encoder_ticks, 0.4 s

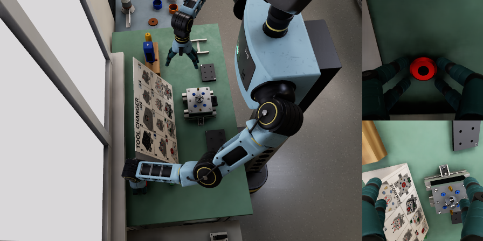R joints 10 75 -43 136 59 -72 -113, 301 -234 1030, 3 14 -99, -98 20 0, 112, tips 19 -66 131, 19 66 131, -19 66 131, -19 -66 131. L joints 38 20 -47 45 -137 69 104, 520 257 858, 0 0 -100, 2 100 0, 38, tips 18 27 131, 19 -27 131, -19 -27 131, -19 27 131. Torso joints 917. Base. Camera 340 538 2106, -1 -41 -91, -100 8 -2
2159,2897,1561,3591,2715,1225,759,112,19,-66,131,19,66,131,-19,66,131,-19,-66,131,2478,2278,1515,2566,486,2830,3231,38,18,27,131,19,-27,131,-19,-27,131,-19,27,131,917,0,0,2048

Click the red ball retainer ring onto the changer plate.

2159,2897,1561,3591,2715,1225,759,112,19,-67,131,19,66,131,-19,66,131,-19,-66,131,2473,2280,1514,2572,485,2829,3235,37,18,27,131,19,-26,131,-19,-27,131,-19,27,131,917,0,0,2048
